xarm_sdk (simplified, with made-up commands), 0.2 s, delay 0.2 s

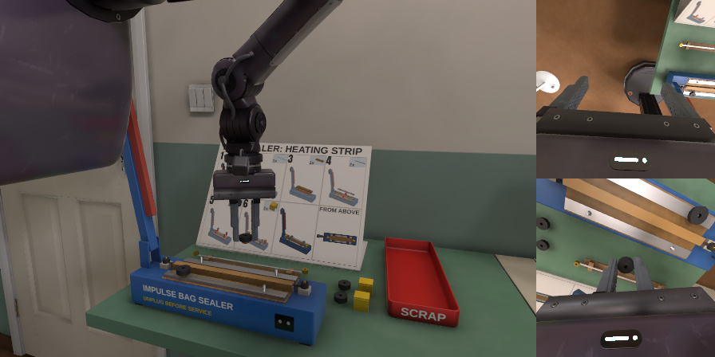R 431 -100 120, 1 -1 -100, -44 90 -1, 24. L 494 289 347, 0 0 -100, 0 -100 0, 110. Base. Camera -130 -348 341, 92 33 -18, 34 -94 0
right.set_servo_cartesian([431.0, -100.0, 119.7, -179.6, 0.2, -154.0])
right.set_gripper_position(187)
left.set_servo_cartesian([494.2, 289.4, 346.6, 179.9, 0.1, 0.0])
left.set_gripper_position(850)
base.move(0.0, 0.0, 0.0)

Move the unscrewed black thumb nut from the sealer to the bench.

right.set_servo_cartesian([445.5, -127.4, 119.9, -179.6, 0.1, -171.1])
right.set_gripper_position(159)
left.set_servo_cartesian([494.3, 289.2, 346.4, 180.0, 0.1, 0.0])
base.move(0.2, -0.1, 0.0)
